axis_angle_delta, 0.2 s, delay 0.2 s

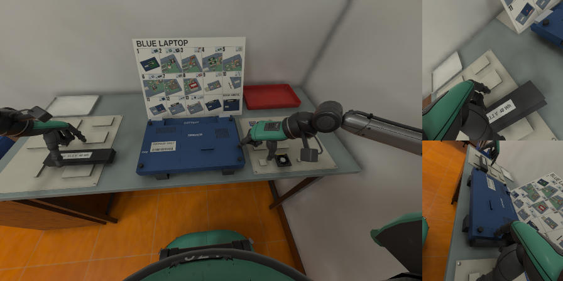R 384 -181 40, 1 3 -100, 50 87 3, 62, tips 15 -5 124, 15 99 126, 6 43 75, -10 40 66, -21 39 60. L 440 409 42, -27 -2 -96, -96 1 27, 72, tips 15 12 123, 15 -106 123, 6 -43 75, -10 -40 66, -21 -39 59. Base. Head -6 46. Camera 135 -8 454, 59 -7 -80, -10 -100 1

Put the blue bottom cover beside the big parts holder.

right position: 0.0 -0.3 -0.6; rotation: -0.84 0.54 -0.10 1.5; gripper: 5.9; thumb: 0.0 0.0 0.1; index: 0.0 -0.7 0.1; middle: 0.0 0.0 0.0; ring: 0.0 0.0 0.0; little: 0.1 0.0 -0.1
left position: 0.0 -0.9 2.6; rotation: 0.25 0.97 0.00 0.1; gripper: 6.5; thumb: 0.0 -0.8 0.2; index: 0.0 0.9 0.2; middle: 0.0 0.0 0.0; ring: 0.0 0.0 0.0; little: 0.0 0.0 0.0
base: 0.0 0.0 0.0
